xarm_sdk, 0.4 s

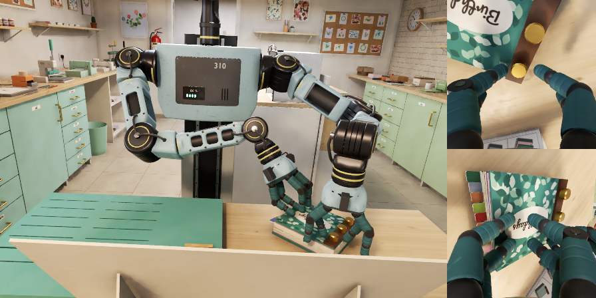R 390 248 59, 39 51 -76, 47 61 64, 14, tips 19 -15 131, 19 15 131, -19 15 131, -19 -15 131. L 516 296 57, 0 0 -100, 36 93 0, 30, tips 19 22 131, 19 -24 131, -19 -56 131, -19 56 131. Base. Camera 1062 40 441, -94 2 -33, 0 100 4
right.set_servo_cartesian([389.9, 247.9, 58.9, 139.9, -0.2, 142.6])
right.set_gripper_position(107)
right.move_thumb(18.6, -15.0, 131.2)
right.move_index(18.6, 15.2, 130.6)
right.move_middle(-18.6, 15.3, 130.9)
right.move_ring(-18.6, -15.0, 131.0)
left.set_servo_cartesian([516.2, 295.7, 57.2, 179.9, 0.1, 159.0])
left.set_gripper_position(231)
left.move_thumb(18.7, 22.3, 131.1)
left.move_index(18.6, -24.3, 131.5)
left.move_middle(-18.6, -56.0, 130.7)
left.move_ring(-18.6, 56.1, 131.0)
base.move(0.0, 0.0, 0.0)

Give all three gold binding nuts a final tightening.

right.set_servo_cartesian([392.0, 247.3, 47.6, 140.3, 0.1, 142.3])
right.set_gripper_position(227)
right.move_thumb(18.6, -30.2, 134.8)
right.move_index(18.6, 14.7, 130.6)
right.move_middle(-18.6, 14.4, 130.8)
right.move_ring(-18.6, -31.4, 135.0)
left.set_servo_cartesian([516.9, 296.4, 56.4, 179.9, 0.1, 158.9])
left.set_gripper_position(5)
left.move_thumb(18.7, 8.8, 131.3)
left.move_index(18.6, -12.7, 132.2)
left.move_middle(-18.6, -56.5, 130.6)
left.move_ring(-18.6, 56.3, 130.9)
base.move(0.1, 0.1, 0.0)
